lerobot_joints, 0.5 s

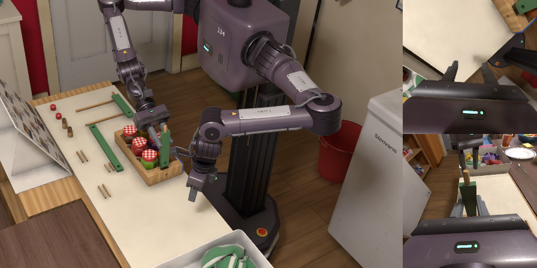R joints 89 33 -120 113 1 7 -107, 390 130 170, -1 91 -42, 100 1 0, 29. L joints 121 79 -129 116 -73 10 -104, 393 331 138, 0 -18 -98, -76 -63 11, 55. Torso joints 693. Base. Camera 1030 1237 1280, -44 -63 -64, -85 53 7
{"right_j1.pos": 89.1, "right_j2.pos": 32.9, "right_j3.pos": -119.9, "right_j4.pos": 112.5, "right_j5.pos": 0.9, "right_j6.pos": 7.2, "right_j7.pos": -106.6, "right_grip.pos": 26, "left_j1.pos": 120.8, "left_j2.pos": 78.6, "left_j3.pos": -129.0, "left_j4.pos": 116.1, "left_j5.pos": -73.4, "left_j6.pos": 9.5, "left_j7.pos": -103.7, "left_grip.pos": 50, "t1.pos": 692.6, "forward.pos": 0.0, "left.pos": 0.0, "turn_left.pos": 0.0}

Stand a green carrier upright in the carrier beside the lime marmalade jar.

{"right_j1.pos": 87.5, "right_j2.pos": 32.4, "right_j3.pos": -120.5, "right_j4.pos": 111.2, "right_j5.pos": 1.8, "right_j6.pos": 7.4, "right_j7.pos": -108.0, "right_grip.pos": 0, "left_j1.pos": 120.8, "left_j2.pos": 78.6, "left_j3.pos": -129.0, "left_j4.pos": 116.1, "left_j5.pos": -73.4, "left_j6.pos": 9.5, "left_j7.pos": -103.6, "left_grip.pos": 50, "t1.pos": 692.6, "forward.pos": 0.1, "left.pos": 0.0, "turn_left.pos": 0.0}
